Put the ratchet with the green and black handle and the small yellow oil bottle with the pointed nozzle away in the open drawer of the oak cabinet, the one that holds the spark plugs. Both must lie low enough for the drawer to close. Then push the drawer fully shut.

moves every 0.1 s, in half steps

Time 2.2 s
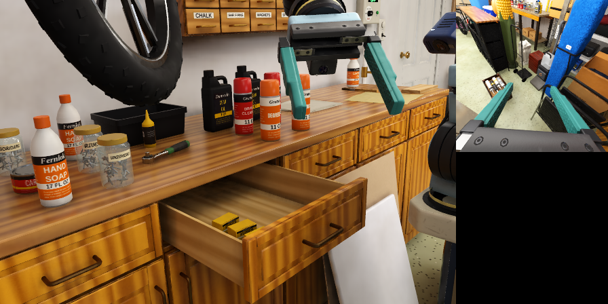C516 R531514344500551414400500500080e611455430

hold
R497502512500502500500
R490506531502504501500
R481510554503506499500
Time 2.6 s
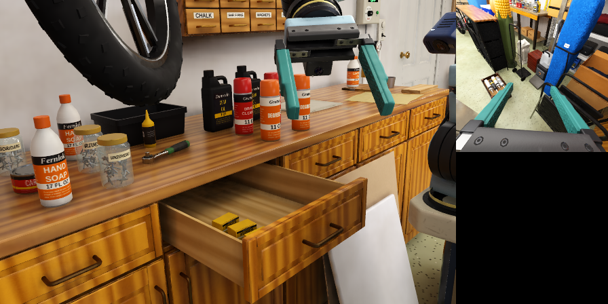C516 R530515348498552415400500502080e612455431

R474516576506508499500
R469520592506510501500
R468522598506512501500
R467522599506512499500
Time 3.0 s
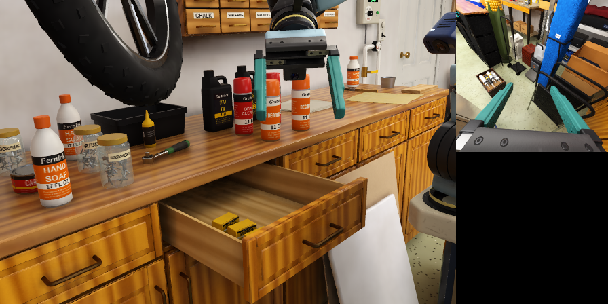C516 R522520368491555417401499511080e613455432

R466522601506512499500
R466522601507512500500
R467522599507512500497
R467522599507512500500
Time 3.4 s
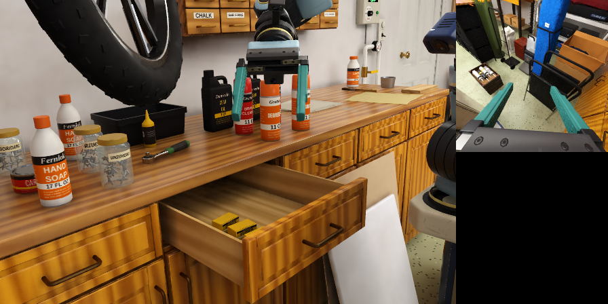C516 R515525391483559421402499520080e609455433

R467524599507512500496
R467522599504512500500
R467522599506512501500
R467522599507512500500
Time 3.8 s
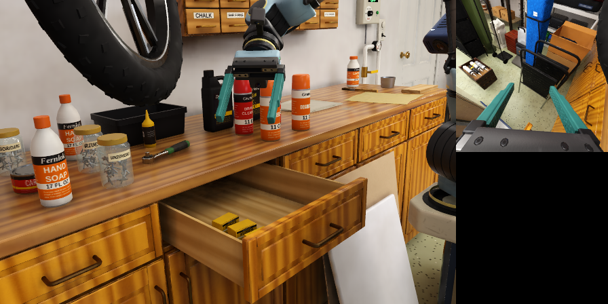C516 R508529410477562425404498528076e602456433

R467522599506512499500
R467522599504512500500
R467522599506512501500
R465522598507512500500
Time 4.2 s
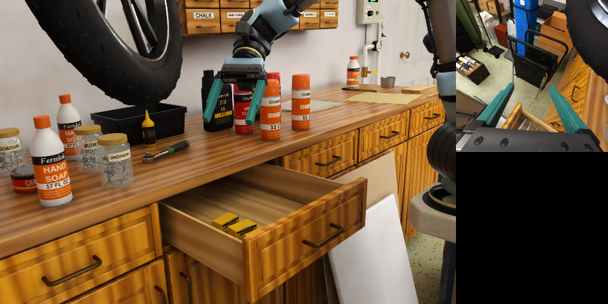C516 R499535435470565431407496537076e590458435

R467522599507512500497
R466522601504514500500
R467522599504514500497
R467522599506512501500e438528525
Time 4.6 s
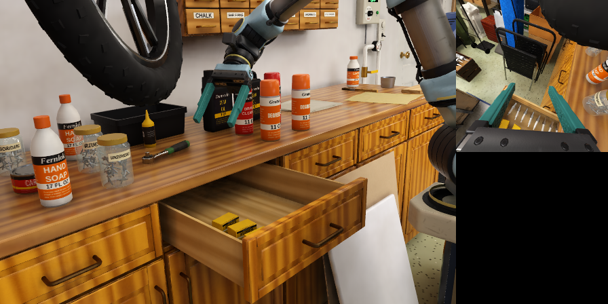C516 R492540458463568437411495546071e577463440

R467522599506512501500
R467522599504512500500
R469522600503512502500
R467522599506514501500
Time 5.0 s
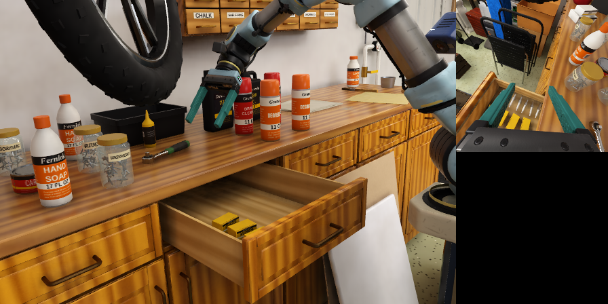C516 R484545480457570442416493553071e564470448

R467522599506514501497
R467522599504512500500
R467522599503512502500
R467522599505514503500e462552554
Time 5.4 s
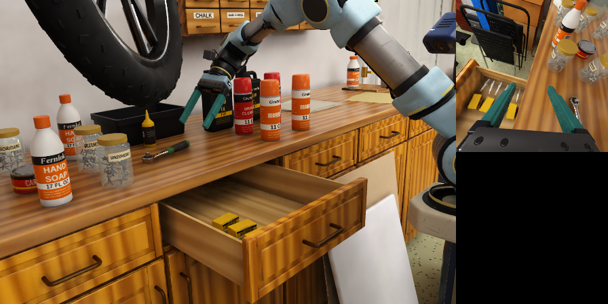C516 R477550499453571448420491560068e554480460

R469522600505514503500e465556556
R467522599504512500500
R467522599504514500500
R466524597505514503497
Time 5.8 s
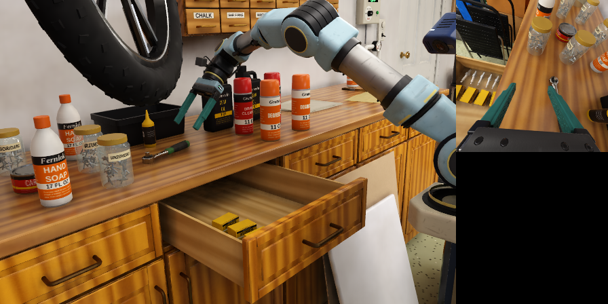C516 R469556524448573456427488568068e548494474

R468524593505512503500
R473522582503512502500
R477520568503510502500
R482518548502508504500
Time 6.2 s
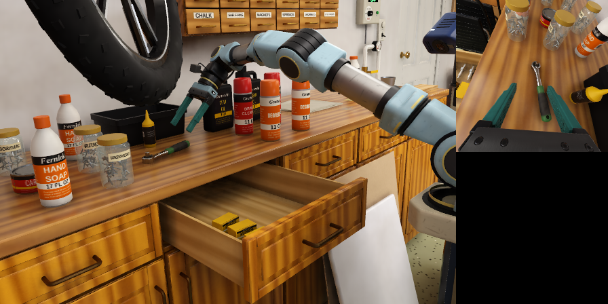C516 R463561542444574462432486572065e546509488

R487514529
R492508514502504501500
hold
hold
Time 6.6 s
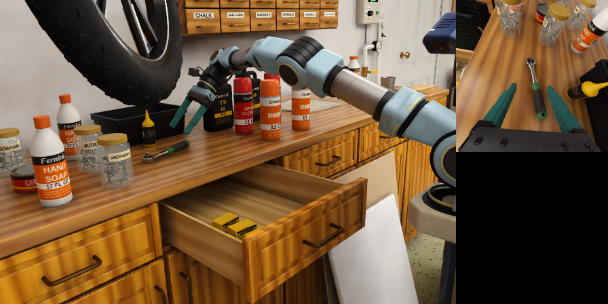C516 R461563544443573464434485574065e546514492

hold
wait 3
R501496498
hold
hold
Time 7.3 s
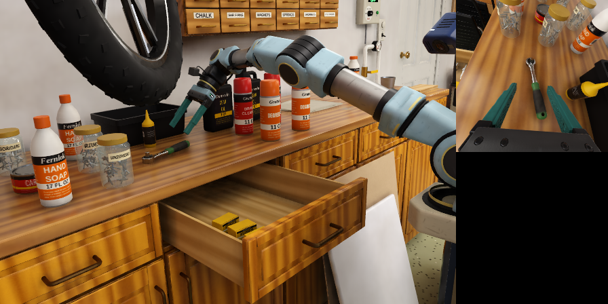C516 R461563544442573464434485574065e546513491

hold
R491506495
R481514488
R469526481
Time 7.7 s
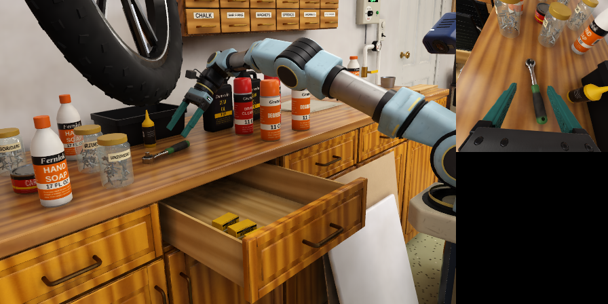C516 R458565542443573464434485574065e545514491

R461534476502500501492
R459540475
R464538478500500500484
R474532484e481526493
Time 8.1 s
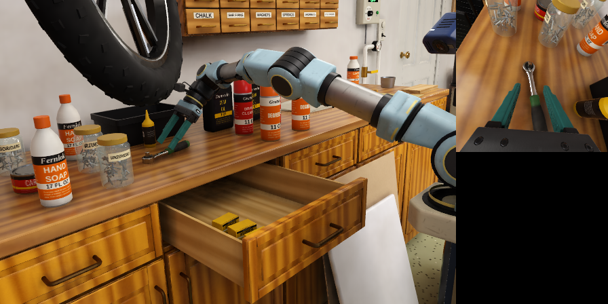C516 R450574538443574464434485574049e541520489

R481528488500500500495
R488520493
R495514497
R499506497
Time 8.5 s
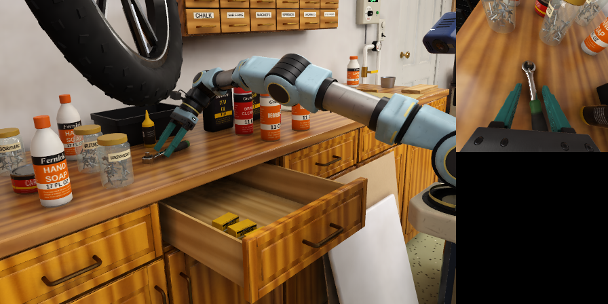C516 R447579536443574464434484573044e539523489

hold
hold
R503496499499500502460
R503496499499500502460
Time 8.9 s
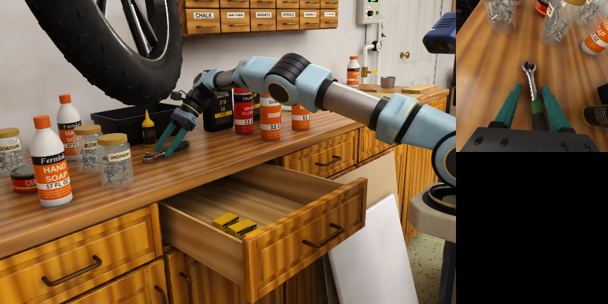C516 R447579536442573464434484574040e539523488

R502498501500500500460
R500498500500500500465
hold
hold
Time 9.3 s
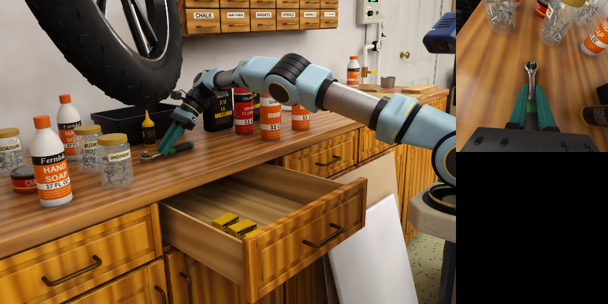C516 R447578536442573464434484573015e539523489

hold
hold
R508484495500506500500
R515466491500514500500
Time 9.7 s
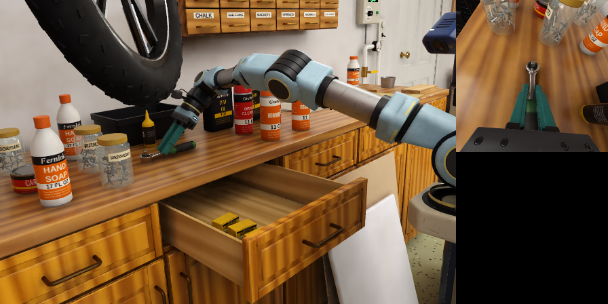C516 R448578536442573464435485575015e539521487

R530454481502522501500
R547456473502528501500
R560462464503534499500
R569472460501536498500e532396402
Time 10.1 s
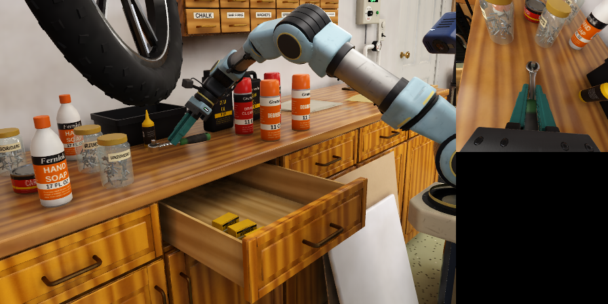C516 R457569531435573479453483586015e543497470

R575478455501536498500
R578484454501538498500
R580488453501538498500
R583490453502536497500
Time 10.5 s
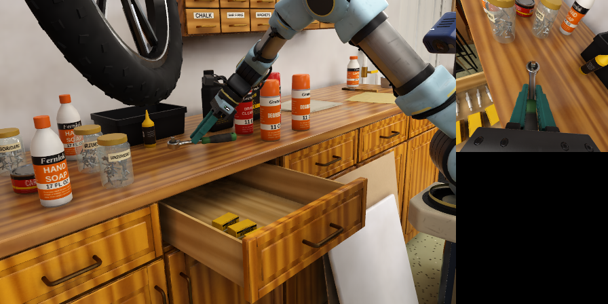C516 R476566519432573502483482597015e554477451

R584492451502536497500
R585496454499538497500
R583500457499538497500e579454448
R579504459502536497500
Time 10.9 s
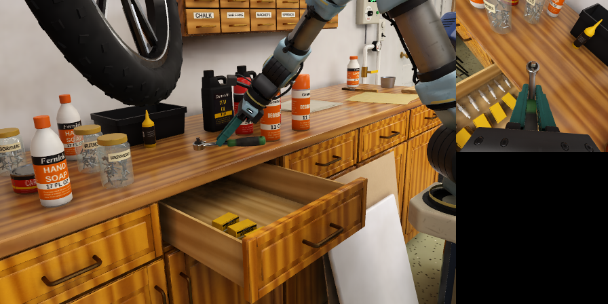C516 R494566509437574521511481598015e572464438

R575508462502536497500
R573508470500538496500
R564512476500536496500
R555516482502534497500
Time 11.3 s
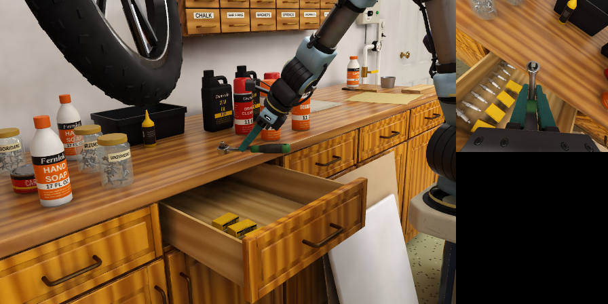C516 R510569503447576538537480591015e588458433

R552522488500534496500
R548526490500534496500
R545528499500536496500
R542530507500538496500
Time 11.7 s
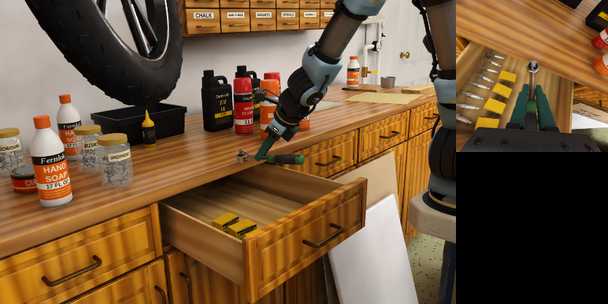C516 R521575502462578551559478578015e583461420

R540536515502538497500
R538544519502538497500
R538554526501538498500
R539562536502538501500
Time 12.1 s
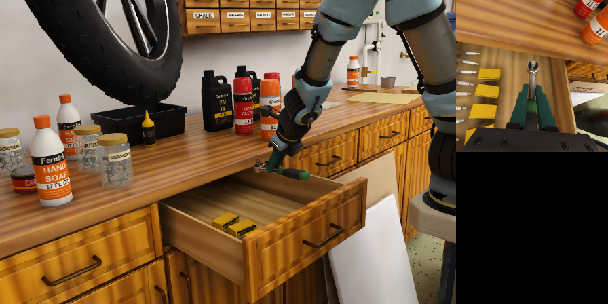C516 R529587507480578560579477557015e566470411

R539570543502536504500
R539578547503532507500
R541582548506528509500e377626497
R539582547506526509500e384644497
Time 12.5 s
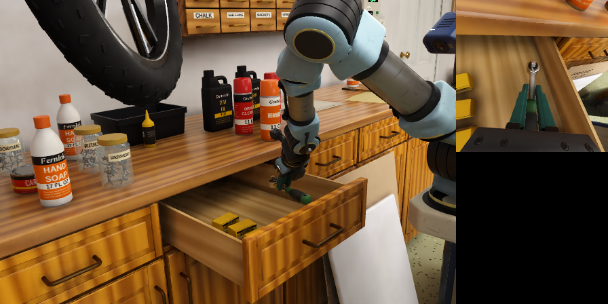C516 R538605518491575566591480535015e539492410

R531576541504520509500e407638502
R523564531505514508500e434620504
R516548519504510505500e458590500
R510534511501506503500e475562499
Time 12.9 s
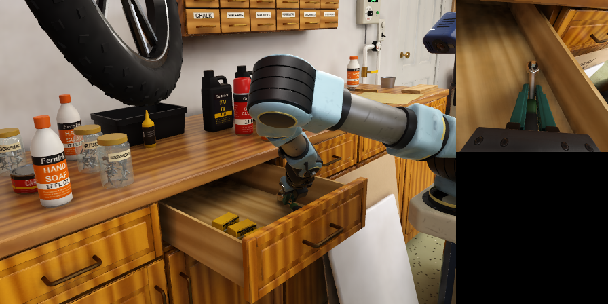C516 R542618524494573568595484525015e523519411

R505518503501504503500
R502504501
R500498500500500500500
hold
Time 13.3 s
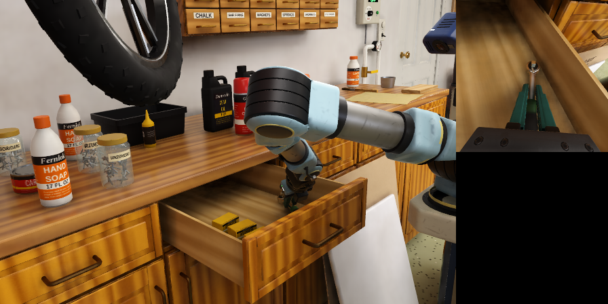C516 R543620524495573568596484524015e522523411

R501498498500500500525
hold
hold
hold
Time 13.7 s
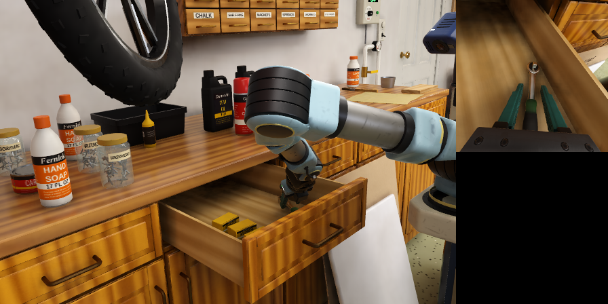C516 R543620524495573568596484524040e522523410

hold
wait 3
R501500503
hold
hold
